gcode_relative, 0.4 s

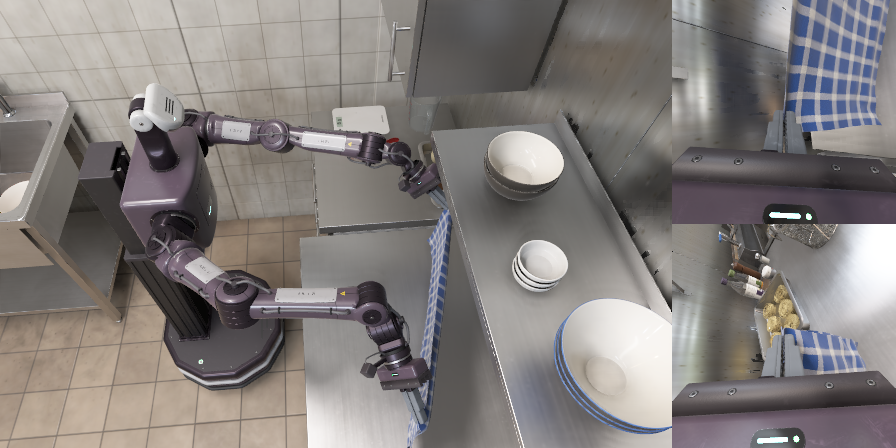R 648 -671 1106, 29 -83 -48, -64 21 -74, 2. L 835 -97 1104, 67 -51 -54, -54 17 -83, 2. Camera 463 -913 2172, 3 59 -81, 100 -8 -2

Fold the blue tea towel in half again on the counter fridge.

T1 G91 G1 X-13.7 Y5.3 Z-15.2 A0.3 B0.7 C0.2 S0.2
T2 G91 G1 X-17.3 Y5.3 Z-15.7 A0.5 B1.1 C0.1 S5.6
